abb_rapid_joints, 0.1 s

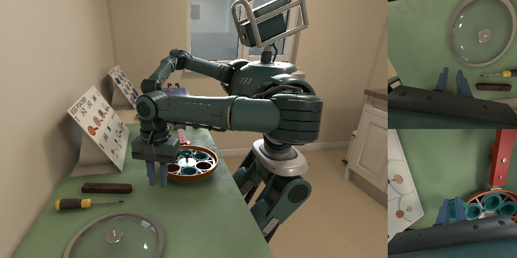R joints 108 22 -111 95 -75 75 -31, 462 -68 105, 1 0 -100, -99 -16 -1, 13. L joints 119 63 -117 104 -78 86 -73, 441 329 147, 0 0 -100, 93 -36 0, 21. Torso joints 380. Base. Camera 420 859 514, -13 -91 -38, -99 14 0
T_ROB_R: MoveAbsJ [107.7,22.2,-111.5,95.1,-74.8,74.6,-31.3], vmax, fine, tool0;
T_ROB_R: g_MoveTo 12.7;
T_ROB_L: MoveAbsJ [118.7,62.8,-117.1,104.1,-78.0,85.9,-73.1], vmax, fine, tool0;
T_ROB_L: g_MoveTo 20.7;
Set_torso [380.0];
Set_base [0.0,0.0,0.0];

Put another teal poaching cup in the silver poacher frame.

T_ROB_R: MoveAbsJ [106.1,18.4,-108.5,94.6,-76.1,75.5,-49.6], vmax, fine, tool0;
T_ROB_R: g_MoveTo 0.2;
T_ROB_L: MoveAbsJ [118.8,62.8,-117.0,104.1,-77.9,86.0,-73.1], vmax, fine, tool0;
Set_torso [379.0];
Set_base [-0.2,0.0,0.0];
